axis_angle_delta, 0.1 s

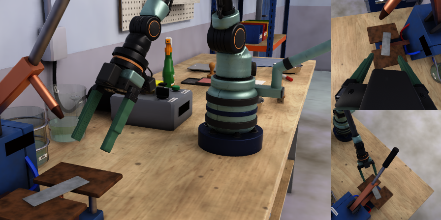R 445 -146 151, 57 -19 -80, -31 -95 0, 72. Camera 992 228 401, -88 -37 -29, -39 92 0

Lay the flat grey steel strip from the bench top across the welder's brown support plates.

done
